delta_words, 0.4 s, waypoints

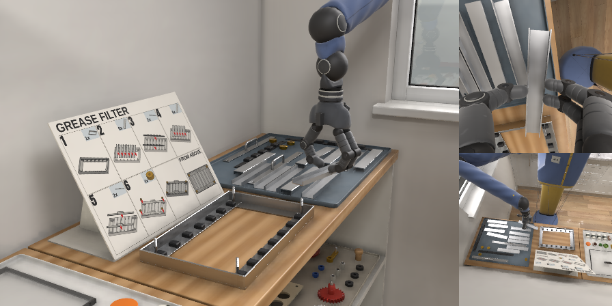R 248 410 1270, 0 100 0, 70 0 -71, 26, tips 0 -24 159, 15 24 160, -15 24 160. Base. Camera 488, 0 28 96, 100 1 0

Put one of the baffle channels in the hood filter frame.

R left 86 up 1 near 111 cw 26 close 15t500512493i500490495m500490495 B500500500
